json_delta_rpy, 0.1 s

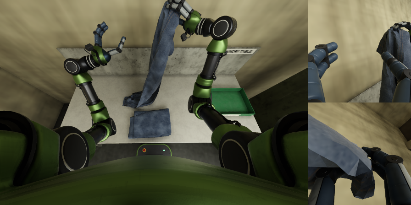R 651 -64 780, 36 87 34, -58 -8 81, 0, tips 0 -6 141, 12 9 145, -12 10 145. L 594 187 706, 68 -56 47, -50 -82 -26, 84, tips 0 52 146, 12 -49 147, -12 -50 147. Base. Head 0 63. Camera 99 1 984, 45 0 -89, 0 -100 0

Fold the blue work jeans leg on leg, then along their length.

{"right": {"position": {"x": -1.6, "y": 0.2, "z": 0.0}, "rotation": {"roll": 0.1, "pitch": 0.1, "yaw": 1.4}}, "left": {"position": {"x": 3.8, "y": 2.2, "z": 4.6}, "rotation": {"roll": 0.8, "pitch": -3.5, "yaw": 1.2}, "grip": 0.62, "thumb": {"thumb_x": 0.0, "thumb_y": -3.0, "thumb_z": 0.0}, "index": {"index_x": 0.0, "index_y": 2.4, "index_z": 0.0}, "middle": {"middle_x": 0.0, "middle_y": 2.1, "middle_z": 0.0}}}
